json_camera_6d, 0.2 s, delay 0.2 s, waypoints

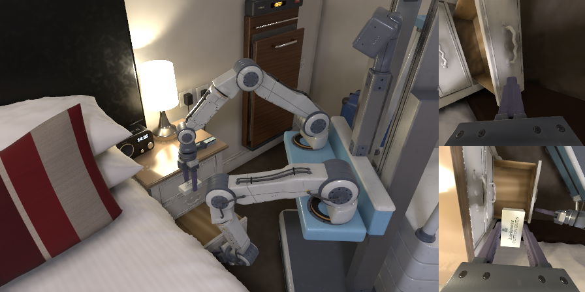R -114 156 1228, 2 83 55, 65 41 -64, 43. L -16 447 1279, -46 29 84, 46 88 -5, 0. Camera 1155, -2 -83 -55
{"right": {"position": [-0.114, 0.156, 1.228], "rotation": [0.755, -0.376, 0.537, 0.655, 0.408, -0.636], "gripper": 0.043}, "left": {"position": [-0.016, 0.447, 1.279], "rotation": [0.754, -0.368, 0.544, 0.465, 0.884, -0.046], "gripper": 0.000}}

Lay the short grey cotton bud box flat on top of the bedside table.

{"right": {"position": [-0.145, 0.095, 1.203], "rotation": [0.749, -0.380, 0.543, 0.662, 0.404, -0.631], "gripper": 0.036}, "left": {"position": [-0.016, 0.447, 1.278], "rotation": [0.754, -0.369, 0.543, 0.469, 0.882, -0.051], "gripper": 0.000}}
